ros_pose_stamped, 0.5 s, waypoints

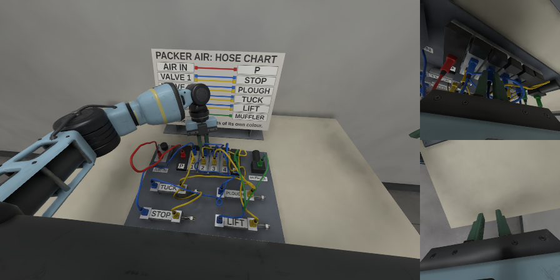R 461 -523 247, -1 18 -98, 100 1 0, 26. L 503 61 74, -42 -14 -90, 31 -95 0, 13. Base. Head 5 50. Camera 174 7 524, 64 6 -76, 9 -100 0
right_pose: {position: {x: 0.4611, y: -0.5226, z: 0.2467}, orientation: {x: -0.702, y: -0.707, z: -0.060, w: 0.064}}
right_gripper: {position: 0.0257}
left_pose: {position: {x: 0.5035, y: 0.0610, z: 0.0738}, orientation: {x: 0.962, y: 0.154, z: -0.225, w: 0.037}}
left_gripper: {position: 0.0125}
base: {forward: 0.0000, left: 0.0000, turn_left: 0.000}
head: {pan: 0.094, tilt: 0.870}

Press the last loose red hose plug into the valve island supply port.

right_pose: {position: {x: 0.4614, y: -0.5226, z: 0.2464}, orientation: {x: -0.702, y: -0.707, z: -0.062, w: 0.059}}
left_pose: {position: {x: 0.5045, y: 0.0611, z: 0.0718}, orientation: {x: 0.962, y: 0.159, z: -0.219, w: 0.037}}
left_gripper: {position: 0.0305}
base: {forward: 0.0001, left: 0.0001, turn_left: 0.000}
head: {pan: 0.095, tilt: 0.867}
